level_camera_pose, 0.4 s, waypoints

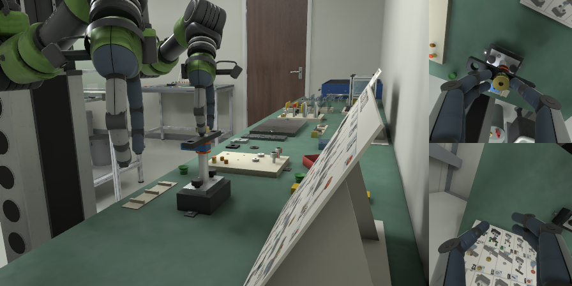R -113 101 423, 0 100 0, -12 0 99, 38, tips 0 -28 145, 12 27 147, -12 27 147. L -28 134 747, 0 100 5, -11 5 -99, 31, tips 0 25 145, 12 -23 145, -12 -24 146. Base. Camera 313, -1 23 97, 100 3 0
R472525356500600500488500599038t500500500i500500500m500500500 L493533437500600505489505401031t500500500i500500500m500500500 B500500500

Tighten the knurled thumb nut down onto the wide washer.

Rt500500501 L493533436499600503527503404036t500502501i500497501m500498501
